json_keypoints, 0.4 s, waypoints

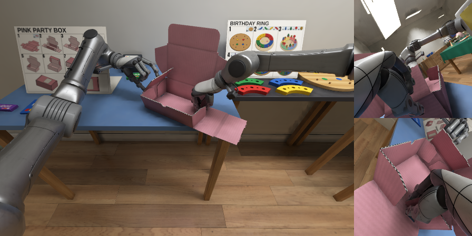R 629 -101 820, 14 -7 -99, 39 92 -1, 0, tips 17 39 134, 25 56 136, 6 51 132, -11 51 129. L 691 121 906, -28 -63 -73, 30 66 -69, 10, tips 12 -8 134, 20 -34 97, 5 -36 94, -11 -95 131. Base. Head 0 41. Camera 138 0 1205, 75 0 -66, 0 -100 0
{"right": {"points": [612.4, -92.6, 938.9, 625.6, -110.5, 820.5, 633.3, -92.0, 820.3], "thumb": [16.7, 39.4, 134.2], "index": [24.9, 55.9, 135.5], "middle": [5.8, 51.2, 131.9], "ring": [-10.8, 50.7, 129.2]}, "left": {"points": [724.9, 195.6, 993.2, 695.4, 130.6, 895.5, 686.4, 110.4, 916.4], "thumb": [11.6, -8.1, 134.2], "index": [20.2, -33.6, 97.2], "middle": [5.1, -35.6, 93.7], "ring": [-11.4, -95.2, 131.1]}, "base": [0.0, 0.0, 0.000], "head": [-0.001, 0.720]}

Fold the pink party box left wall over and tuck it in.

{"right": {"points": [611.0, -91.7, 927.6, 623.7, -111.0, 809.5, 631.1, -92.4, 808.9], "thumb": [20.1, 70.5, 120.6], "index": [21.2, 38.3, 127.4], "middle": [6.4, 50.1, 131.4], "ring": [-10.8, 51.2, 129.9]}, "left": {"points": [731.2, 191.7, 992.4, 701.9, 127.2, 894.4, 692.8, 106.8, 915.3], "thumb": [11.9, -7.9, 134.2], "index": [20.2, -33.7, 94.5], "middle": [5.1, -36.3, 93.5], "ring": [-11.7, -95.8, 131.2]}}
